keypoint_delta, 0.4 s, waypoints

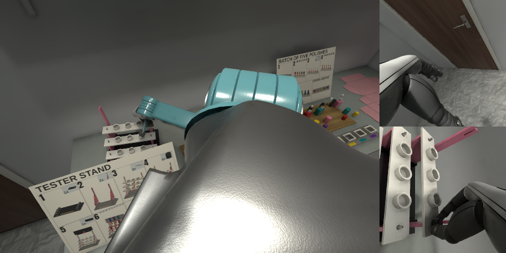R -191 605 548, 21 93 31, -83 0 56, 3, tips 15 34 124, 16 59 125, 6 45 63. L -475 198 -163, 0 100 0, 95 0 -32, 96, tips 15 12 123, 21 -106 124, 4 -106 125. Base. Head -71 50. Camera 749, 0 76 65, 100 0 0

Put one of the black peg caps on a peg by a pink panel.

R500500500504500498497500503t500499500i500501500m500500500 L500500500500500500500500500 B500500500 E501499
